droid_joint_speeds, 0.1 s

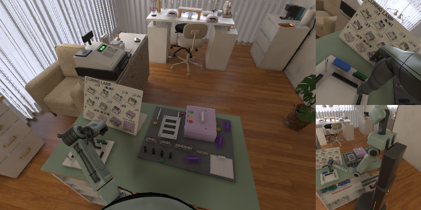R joints -32 20 94 -31 -86 49, 643 243 95, 8 1 -100, 93 -37 7, 74, tips 20 -6 149, 20 122 149, 8 52 90, -14 48 79. Torso joints 699. Base. Camera 110 -13 851, 69 -11 -72, -16 -99 0

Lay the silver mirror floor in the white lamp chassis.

[0.10, 0.01, 0.43, 0.05, -0.33, -0.29, 0.48, 0.001, 0.038, -0.003, 0.001, -0.036, -0.002, 0.000, 0.000, 0.000, 0.000, 0.000, 0.000, 0.000, 0.000, 0.000, 0.00]
